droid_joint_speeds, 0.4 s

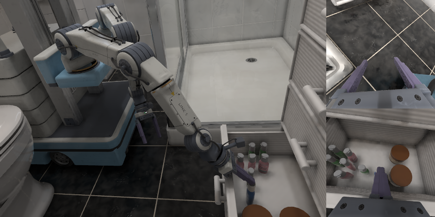R joints 31 88 57 -84 -20 -122, 886 -455 205, 66 1 -75, 2 -100 0, 0. L joints -60 88 112 -1 -55 -154, 483 -170 128, 28 -51 -81, -60 -75 27, 80. Torso joints 235. Camera 765 -939 856, -21 79 -57, 98 15 -15

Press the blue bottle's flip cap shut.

[0.00, -0.12, 0.13, 0.00, -0.01, 0.00, 0.50, 0.00, 0.00, 0.00, 0.00, 0.00, 0.00, 0.00, 0.000]
